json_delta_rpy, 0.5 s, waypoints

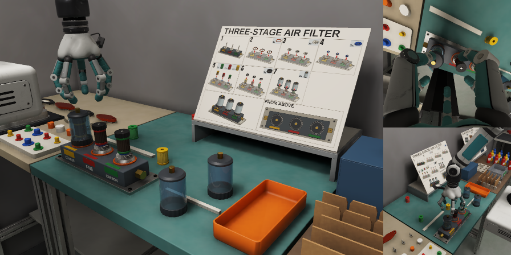R 389 131 194, 0 -1 -100, -54 -84 1, 82, tips 0 -49 147, 46 -15 146, 29 40 147, -29 40 146, -47 -15 146. Base. Camera -79 -615 391, 72 61 -33, 64 -77 -3

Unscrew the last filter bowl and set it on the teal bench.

{"arm": {"position": {"x": -5.0, "y": 37.4, "z": -16.0}, "rotation": {"roll": 0.6, "pitch": 0.2, "yaw": -13.6}, "thumb": {"thumb_x": 0.0, "thumb_y": -0.1, "thumb_z": 0.0}, "index": {"index_x": 0.1, "index_y": -0.1, "index_z": 0.0}, "middle": {"middle_x": 0.1, "middle_y": 0.1, "middle_z": 0.0}, "ring": {"ring_x": -0.1, "ring_y": 0.1, "ring_z": 0.0}, "little": {"little_x": -0.1, "little_y": -0.1, "little_z": 0.0}}, "base": {"forward": 0.2, "left": 0.0, "turn_left": 0.0}}
